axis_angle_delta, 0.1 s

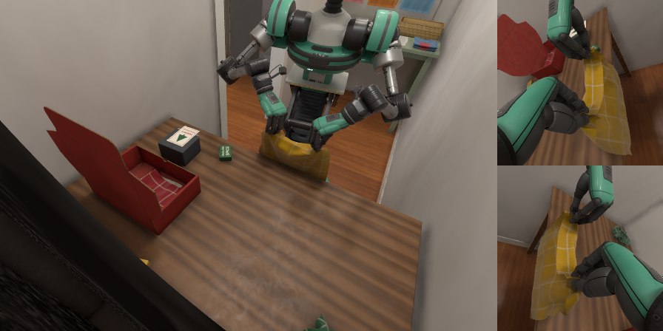R 502 -64 161, 4 4 -100, 56 83 6, 0, tips 15 37 126, 22 51 126, 4 50 127, -13 47 122, -28 49 109. L 528 89 162, 2 -5 -100, -26 96 -5, 0, tips 15 -36 125, 21 -50 126, 4 -48 126, -12 -47 122, -28 -48 109. Base. Camera 1226 88 694, -67 -23 -70, -36 93 4

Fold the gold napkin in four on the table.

right position: 0.3 0.0 -0.2; rotation: -0.03 1.00 -0.02 0.2; thumb: 0.2 1.6 -0.5; index: -0.1 -0.8 -0.3; middle: 0.1 -0.5 -0.2; ring: 0.0 0.1 0.0; little: 0.0 0.0 0.0
left position: 0.3 0.0 -0.2; rotation: -0.02 1.00 -0.01 0.2; thumb: 0.2 -1.3 -0.4; index: -0.1 0.7 -0.3; middle: 0.0 0.4 -0.2; ring: 0.0 0.0 0.0
base: 1.8 -0.3 0.0
